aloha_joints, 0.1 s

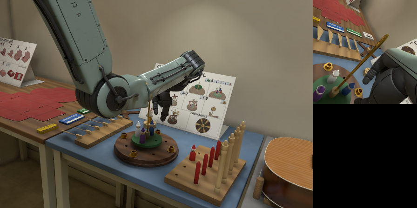R joints 14 17 85 38 -87 -66, 625 9 154, 3 6 -100, 57 82 7, 21, tips 20 28 149, 20 85 151, 8 52 89, -14 48 80. Torso joints 780. Base. Camera -221 -413 527, 84 43 -34, 48 -87 7
[0.239, 0.303, 1.484, 0.664, -1.514, -1.145, 0.19, 0.020, 0.028, 0.149, 0.020, 0.085, 0.151, 0.008, 0.052, 0.089, -0.014, 0.048, 0.080, 0.780, 0.000, 0.000, 0.000]

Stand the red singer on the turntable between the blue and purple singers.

[0.260, 0.207, 1.618, 0.564, -1.381, -0.888, 0.19, 0.020, 0.028, 0.149, 0.019, 0.084, 0.150, 0.008, 0.053, 0.090, -0.014, 0.048, 0.079, 0.780, 0.000, 0.000, 0.000]
